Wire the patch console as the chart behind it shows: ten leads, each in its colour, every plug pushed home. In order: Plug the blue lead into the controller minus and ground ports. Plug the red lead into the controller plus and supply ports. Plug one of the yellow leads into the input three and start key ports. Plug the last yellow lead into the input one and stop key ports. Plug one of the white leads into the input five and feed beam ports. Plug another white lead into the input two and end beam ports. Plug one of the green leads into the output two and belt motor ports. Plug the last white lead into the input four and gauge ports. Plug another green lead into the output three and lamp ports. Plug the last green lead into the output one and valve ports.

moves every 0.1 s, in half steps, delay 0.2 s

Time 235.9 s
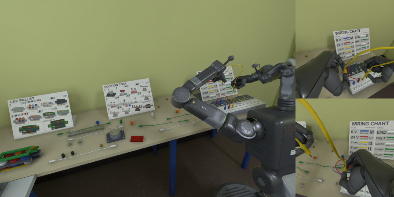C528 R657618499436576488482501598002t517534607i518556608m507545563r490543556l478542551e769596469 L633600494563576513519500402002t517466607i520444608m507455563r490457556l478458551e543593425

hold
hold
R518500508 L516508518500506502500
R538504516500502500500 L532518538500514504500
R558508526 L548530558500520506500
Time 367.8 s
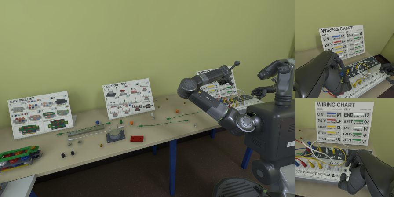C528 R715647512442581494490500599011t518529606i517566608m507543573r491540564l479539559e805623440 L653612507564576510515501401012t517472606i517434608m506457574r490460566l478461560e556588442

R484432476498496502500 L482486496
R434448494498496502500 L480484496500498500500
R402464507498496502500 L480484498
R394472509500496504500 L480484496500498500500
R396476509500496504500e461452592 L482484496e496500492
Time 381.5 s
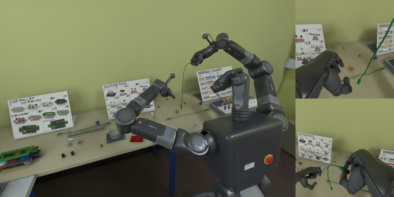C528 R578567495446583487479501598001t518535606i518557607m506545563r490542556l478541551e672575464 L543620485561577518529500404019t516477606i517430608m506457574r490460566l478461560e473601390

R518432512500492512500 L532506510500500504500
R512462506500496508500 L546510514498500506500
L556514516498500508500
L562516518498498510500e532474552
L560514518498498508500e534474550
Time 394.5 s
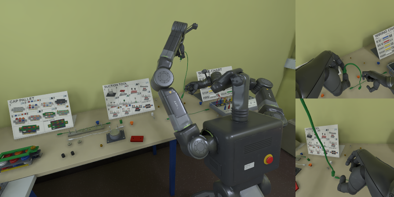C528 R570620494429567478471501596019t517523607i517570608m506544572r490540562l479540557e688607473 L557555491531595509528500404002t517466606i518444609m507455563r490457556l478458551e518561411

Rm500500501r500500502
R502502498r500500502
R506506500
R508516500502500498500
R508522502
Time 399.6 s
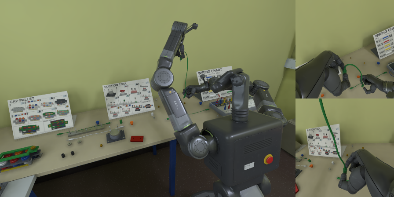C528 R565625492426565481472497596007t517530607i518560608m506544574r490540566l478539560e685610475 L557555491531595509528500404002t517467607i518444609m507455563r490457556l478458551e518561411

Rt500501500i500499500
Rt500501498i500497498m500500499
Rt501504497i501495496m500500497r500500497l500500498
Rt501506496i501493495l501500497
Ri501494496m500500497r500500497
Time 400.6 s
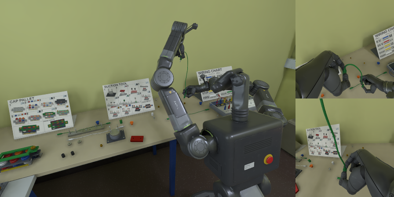C528 R565625492426565481472497596001t518534606i519556608m506544569r490540561l479540555e685610475 L557555491531595509528500404002t517467607i518444609m507455563r490457556l478458551e518561411

R518494496502500498500i500493496m500500497r500501497l500501498 L494522488502500494500
R534490494502500494500t500505498i500493497m500500497l500501498 L488548478504500486500
R538486492502500492500t500504498i500494497 L482576468508500480500e394548463
R538486492500498492500m500501498r499501499l500501498 L482592462508500476500e390560455
R540486492500500490500 L490604462508500474500e398570455
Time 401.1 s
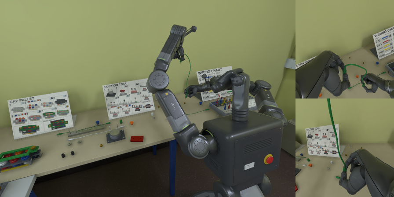C528 R569625492428566481473497596001t518534606i519556608m507544565r490541557l478541552e688610474 L556560489535593510528500404002t517467607i518444609m507455563r490457556l478458551e510564409

R542486492500500490500r500502499 L502606466508500474500e416572461
R538484486502500490500 L516604470506500476500e436564468
R534482480502498490500 L526598474506500480500e452554474
R528478472502498488500 L528586478504500484500
R522478470500500488500r499501500 L522564484502500488500
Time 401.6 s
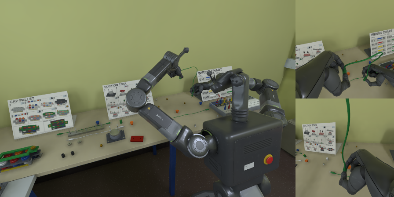C528 R579622489433572482472499596002t518534607i518556608m506545563r490542556l478542551e696607469 L555586481554582517529501404002t517467607i518444608m507455563r490457556l478458551e485581398

R512484480 L512534490502502494500
R504494492 L504512496
L502500498500500500500
L502498498
hold
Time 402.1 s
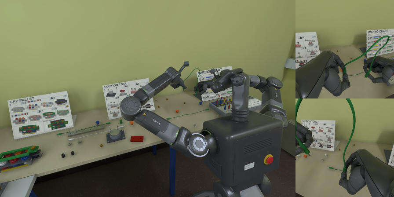C528 R584618484439577482472500596002t518534607i518556608m506545563r490543556l478542550e697603467 L560600477562577519529501404002t517467607i518444608m507455563r490457556l478458551e480588395

hold
hold
B500496500
B500488499
Rt499503498 B500479498
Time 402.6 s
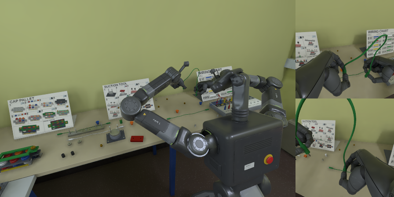C528 R584618484439577482472500596002t518534607i518556608m506545563r490543556l478542550e697603467 L560601477562577519529500404002t517467607i518444608m507455563r490457556l478458551e480588396

B500471496
B499463495
B499456495
B500450494
B500444493
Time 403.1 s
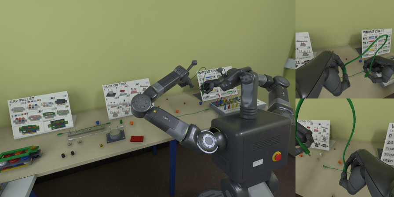C528 R599618489438577482473500596002t517534607i518556609m506545563r490543556l478542550e710603470 L575601482562577518528500404002t517467607i518444608m507455563r490457556l478458551e492588400

B499439493
B499435493
B499431492
B499430491
B499431491
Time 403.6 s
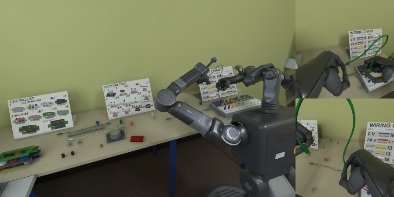C528 R633618497438577484475500597002t517534607i518556609m506545563r490543556l478542550e742603475 L608601491562576516525500403002t517467607i518444608m507455563r490457556l478458551e522588411

B499430492
B499432492
B499434492
B499438492
B499442493
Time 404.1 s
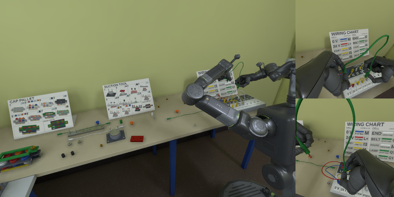C528 R673618506437577486478500598002t517534607i518556609m506545563r490543556l478542550e781603481 L649601501563577514522500403002t517467607i518444608m507455563r490457556l478458551e559588423

B499448494
B500455495
B500461496
B500468496
L498498498 B500476497
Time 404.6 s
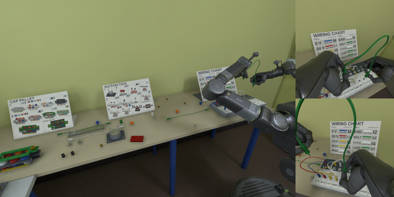C528 R704618512437577487481500598002t517534607i518556609m506545563r490543556l478542550e812603484 L679600507563577513520500402002t517467607i518444608m507455563r490457556l478458551e589588433

B500485498
hold
hold
hold
hold
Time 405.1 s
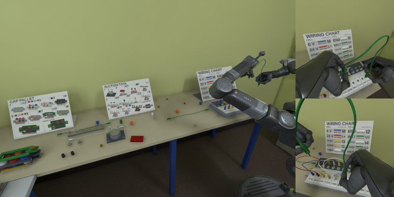C528 R713618514437577488481500598002t517534607i518556609m506545563r490543556l478542550e824603486 L689600509563577513519500402002t517467607i518444608m507455563r490457556l478458551e600588436

hold
hold
hold
hold
R518500506 L514508516500506502500
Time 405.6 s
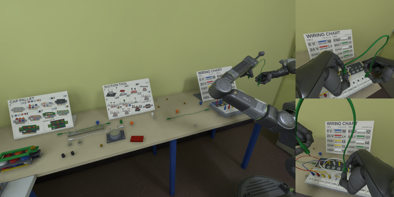C528 R713618514437577488481500598002t517534607i518556609m506545563r490543556l478542550e824603486 L688600509563577513519500402002t517467607i518444608m507455563r490457556l478458551e600588436

R538504518500502500500 L532518538500514502500
R558508530 L550528560502520504500
R568510534500502500500i501493496 L559534572502524506500
R572508535 L561538576502526506500
R570508534500502500500 L561536576502526504500e557520576
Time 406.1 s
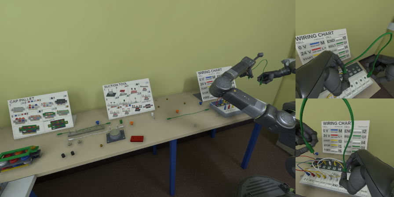C528 R721620518437577488482500598002t517534607i518556609m506545563r490543556l478542550e829606482 L696605518562578506508501400002t517467607i518444608m507455563r490457556l478458551e604589444

R570508534500504500500 L561534574502524504500e565520574
R570508534e534516464 L561536574504524504500e571528574
R570508534 L559540574504526504500
R570506534502502500500 L557542572502524504500
R570510534500504500500 L548556562502520504500
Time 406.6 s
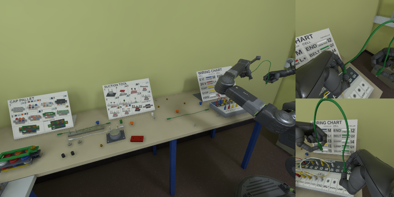C528 R741622528436577490485501599002t517534607i518556608m506545563r490543556l478542550e839613473 L712616538558581492484502401002t517467607i518444608m507455563r490457556l478458551e621595464

R570508536 L540564550502516504500
R568508536500502498500 L524574532502510502500
R568510536502504498500 L514578518502506500500e518544518
R566514532 L504580506e502542510
R564522530 L500580500e496540504
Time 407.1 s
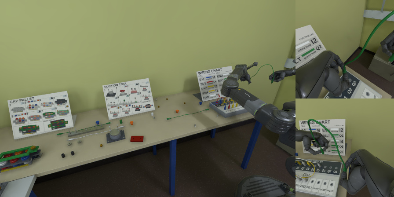C528 R760625538436577491487501599002t517534607i518556608m506545563r490543556l478542550e845617465 L723633551553583484469502405002t517467607i518444608m507455563r490457556l478458551e638607477

R552540526500502500500 L498576498e494540502
R536560518 L498572498e498538504
R518574508 L498560498
R506574502 L498542498
R500566498 L498530496
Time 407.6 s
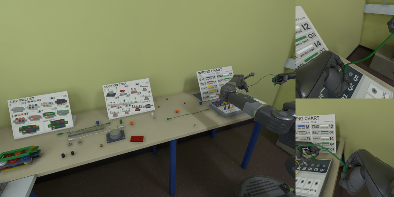C528 R774637544436577492488500599002t517534607i518556608m506545563r490543556l478542550e848620460 L724654552553583484469502405002t517467607i518444608m507455563r490457556l478458551e637617478

R498550496 L498522496
R498526496 L498512498
hold
hold
hold
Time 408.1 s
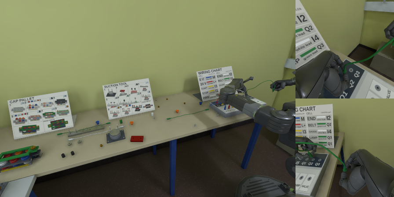C528 R774650544436577493488500599002t517534607i518556608m506545563r490543556l478542550e850623457 L723661552554583484469502405002t517467607i518444608m507455563r490457556l478458551e636622478

hold
hold
R496496498 L498496498
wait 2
R498496498
hold
Lt501497498
L498502496502500502500t501496497i502508495
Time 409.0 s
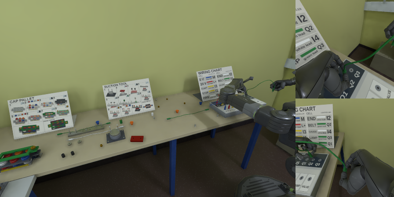C528 R774650544436577492489500599002t517534607i518556608m506545563r490543556l478542550e850623457 L723660552554583484469502405002t517467607i518444608m507455563r490457556l478458551e636622478

L496506494
L496508494
L498506496
L500504496
L500504498
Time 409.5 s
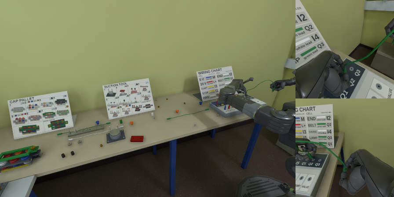C528 R774650544436577493489500599002t517534607i518556608m506545563r490543556l478542550e850623458 L723662552553584485469503405002t518467606i520444608m507455563r490457556l478458551e636622478

L500504498
L498502498
L498500496
hold
hold
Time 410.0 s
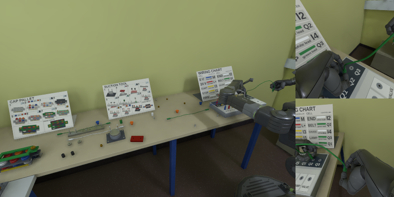C528 R774650545436577493489500599002t517534607i518556608m506545563r490543556l478542550e850623458 L723664552553584485469503405002t518466606i520444608m507455563r490457556l478458551e636623478

hold
hold
hold
hold
hold
hold
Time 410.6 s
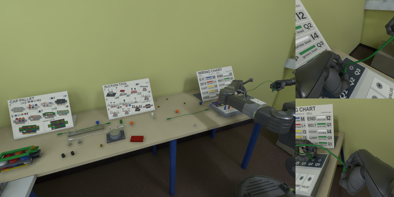C528 R774650544436577493489500599002t517534607i518556608m506545563r490543556l478542550e850623458 L723664552553584485469503405001t518466606i520444608m507455563r490457556l478458551e636623478

L500500498t500495497i501510494
Lt500493496i501511493
L498502498
L498504498
L498504498
L500506498
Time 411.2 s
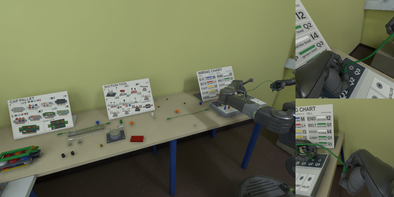C528 R774650544436577493489500599002t517534607i518556608m506545563r490543556l478542550e850623458 L723664552553584485469503405001t518466606i520444608m507455563r490457556l478458551e636624478

L500506498
L500508498
L498508498
L498508498
hold
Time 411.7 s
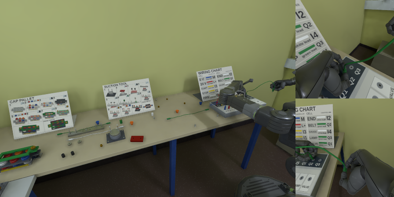C528 R774650544436577493489500599002t517534607i518556608m506545563r490543556l478542550e850623458 L723665552553584485469503405001t518466606i520444608m507455563r490457556l478458551e636624478

hold
L500500498t500496498i500506497
L498496498t500500499i500501500
L498488498496502496500t500501500i500499500
L496480498494502490500t500502500i500498500
L498474496494500492500t500503500i500498499
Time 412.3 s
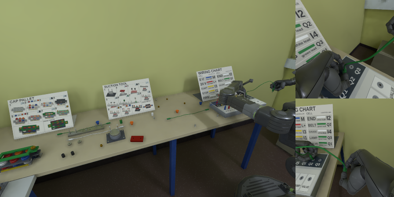C528 R774650544436577492489500599002t517534607i518556608m506545563r490543556l478542550e850623458 L723665552553584485469503405001t518466606i520444609m507455563r490457556l478458551e636624478

L496476494t500503500i500497500e500486500
L500482496t500503500i500496500m500500501r500500501l500500501
Lt500499500i499496500m500501505r500500503l500501504
Li498497499m500502507r500501504l501503504
Lm500501507r500502507l500501504
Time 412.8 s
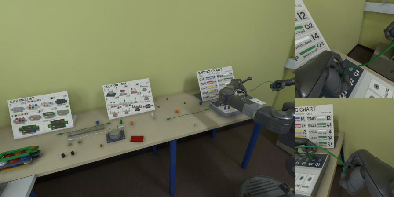C528 R774650544436577493489500599002t517534607i518556608m506545563r490543556l478542550e850623457 L723661551556581482468500405008t518470606i520440609m507455563r490457556l478458551e635623478

Lt500498500i499504500m499500507r500502507l501501506
L496500498t500495500i500505500
L494500498502500498500i500505500
Li501505500r500500501
L498498498i501505500
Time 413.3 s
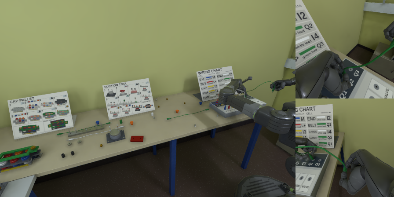C528 R774650544436577493489500599002t517534607i518556608m506545563r490543556l478542550e850623458 L723661552556581481468500405004t518467606i518440608m506457573r490460565l479461559e636623478

L500502498t500504500i501505500
L500506498t500502500i500501499
L500510498t500497498i500503498m500500499r500500499l500500499
L498514496m501500497r500500497l500500498
L498518496i500502499l500500497
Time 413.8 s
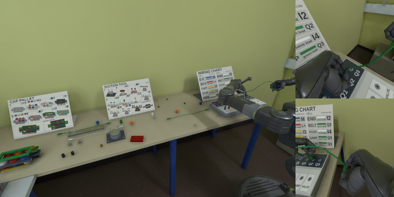C528 R774650544436577493489500599002t517534607i518556608m506545563r490543556l478542550e850623458 L722661552557580482468501405000t518467606i519446608m506457574r490460566l479461560e635624478

L500520496t499497499m500500497r500500497
L500524496t499497500i500504499m500500497l500499498
L500528496t499496500i501505499r500499498l500499498
L500528496
L498524496498500502500t499495498i501506498m500499498r500499498l500500498
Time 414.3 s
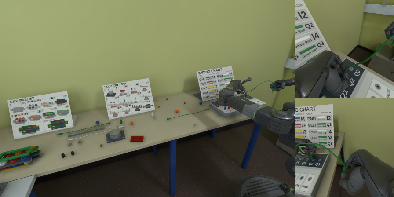C528 R774650544436577493489500599002t517534607i518556608m506545563r490543556l478542550e849623458 L723662552557580483468502405000t519465605i519445606m506457570r490460562l479460556e635625478

hold
Lt499493498i501507497m500500497r500499498l500499498
L498524496
Lt499492497i501508497m500500498r500499498
Lt499494498i501506498
R496496498 L498522496t499498499i500502499m500499500r500501500
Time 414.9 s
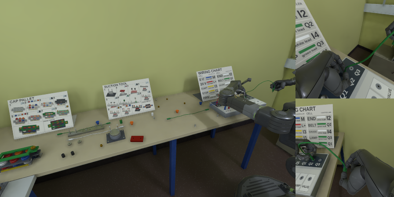C528 R774650544436577493489500599002t517534607i518556608m506545563r490543556l478542550e849623458 L723663552557580483469502405000t520465605i520446606m507456566r490458559l478459553e635626478

R494496498 L498518496t500501500i500499500m500500501r500501501
R492498498 L498514496t500502500
R492498496 L498508496t500503501i500498501
R490496494 L498504496t499504501i499497501
R490494494 L498498494t499507503i499490502m500500502r500500501l500501501
R490496494 L496494496t497509503i498487503m500501504r500500503l500500502
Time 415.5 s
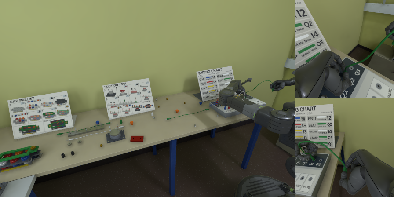C528 R773650544436577492488500599002t517534607i518556608m506545563r490543556l478542550e849624458 L723664552557580482468501405000t521466604i520446605m507456566r490459559l478459553e636626478

R490496494 L496488498t497506502i498490502m500500505r500500504l501502505
R490496494 L490482500t498500500i499497501m500500505
R490498494 L484480500t499498500m500500504
R490498494 L480476502r499500502l500500502
R490498494 L478472504
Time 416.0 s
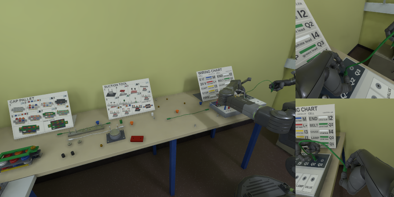C528 R770650543436577493489500599002t517534607i518556608m506545563r490543556l478542550e849623458 L721662552557580482468501405013t518473606i518433608m507456572r490459563l479461558e634625477

R490498496 L472460506e496480498
R486498494 L466446508r500501501
R474498488 L470434506m500500501
R458498482500500498500e492492516 L480428502
R438498478502500496500 L488422500
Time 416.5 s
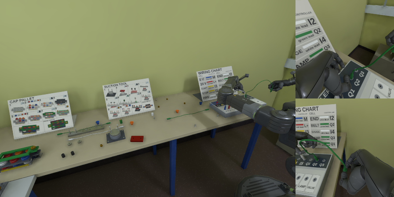C528 R767650542436577493489500599002t517534607i518556608m506545563r490543556l478542550e849623459 L715651554557580482469501405011t517472606i518434608m507457574r490459565l478461559e632620476

R422496473 L494418496e510458500
R416496469502500496500 L490420488500498500500e502454494
R414496469502500496500 L482424478500496500500e488458486
R414496471502500496500 L468442462500490498500
R414496471502500496500 L454458450500486496500
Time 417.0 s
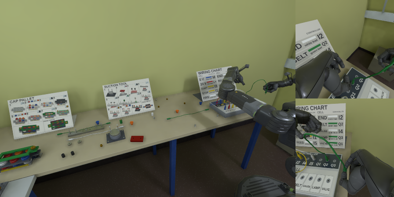C528 R752649537438578493488499599002t517534607i518556608m506545563r490543556l478542550e845621466 L712633554557581482469501405011t517472606i518434608m507457575r490460566l478461559e633611476

R416496469502502496500 L446478440500484496500
R414496469502500496500 L444490436498484498500
R414498469502500496500 L444494434498484498500e430490438
R418500471502500496500 L446496436500484496500e438488438
R418504469502500496500 L444496436500482496500
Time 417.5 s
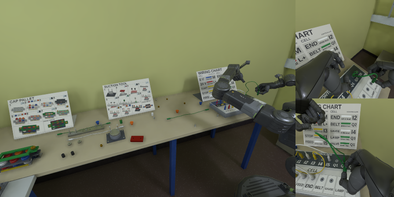C528 R727649529442581495489498599002t517534607i518556608m506545563r490543556l478542550e831619483 L699624540560579490482501402011t517472606i518434608m507457575r490460566l478461559e613604461

R426510473502500496500 L444496436498484498500
R450520480 L444494436498484498500
R476528490 L446494436498484498500
R494532496 L448494434500482498500
R500532498 L450496436500484498500
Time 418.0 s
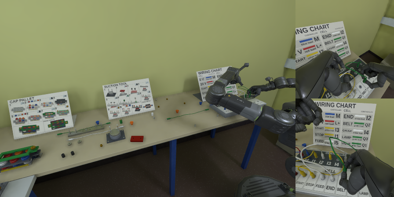C528 R710652524444583496489497599002t517534607i518556608m506545563r490543556l478542550e819619492 L686623526564577499497501400011t517472606i518434608m507457575r490460566l478461559e600604447

R502528498 L456496448498486498500e472506436
R502522498 L466496460498490498500
R502512500 L484496476
L496500492
hold
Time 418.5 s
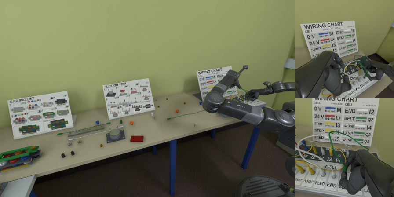C528 R709659523444583496489497599002t517534607i518556608m506545563r490543556l478542550e818624493 L673622512565576508511501401011t517472606i518434608m507457575r490460566l478461559e591606429

hold
hold
hold
R504498498
L504498498
hold
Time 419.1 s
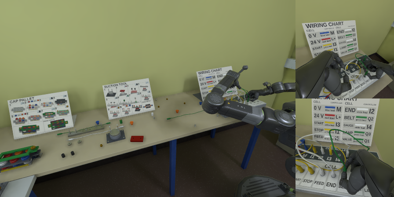C528 R709660524444583496489497599002t517534607i518556608m506545563r490543556l478542550e818624493 L672622511565576507511500401011t517472606i518434608m507457575r490460566l478461559e590606428

L502498498
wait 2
R502500498t500504498i502491494
R502502496502500502500t500505498
R502504496
R502506498
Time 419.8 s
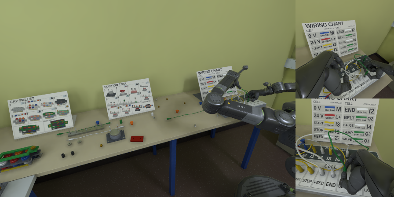C528 R709661523444583496489497599002t517534607i518556608m506545563r490543556l478542550e818624492 L673622511565576507511500401011t517472606i518434608m507457575r490460566l478461559e590606428

R500504498
R500504498
R500504498
R502504498
hold
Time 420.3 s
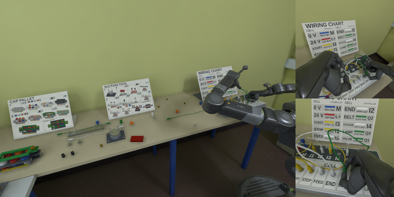C528 R709662523443582497489496599002t517533607i519556608m506545563r490543556l478542550e819625492 L673622511565576507511500401011t517472606i518434608m507457575r490460566l478461559e590606428

hold
hold
hold
hold
hold
R500500498t500507497i502490494e498494502
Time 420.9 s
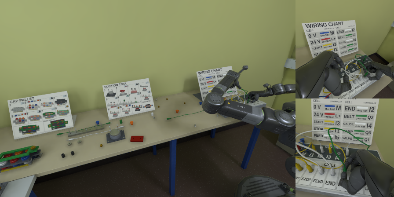C528 R710663523443582497489496599002t517533607i519556608m506545563r490543556l478542550e819626492 L672622511565576507511500401011t517472606i518434608m507457575r490460566l478461559e590606428

R500502498t500509496i502489493
R502502498
R502504500
R502504500
R500504502
R500506502
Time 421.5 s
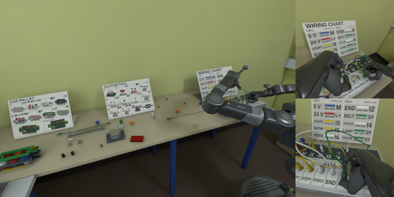C528 R710664523443582497489496599001t517534606i524554608m506545563r490543556l478542550e819625492 L673622511565576507511500401011t517472606i518434608m507457575r490460566l478461559e590606428

R500508502
hold
R500508502t502508497
hold
hold
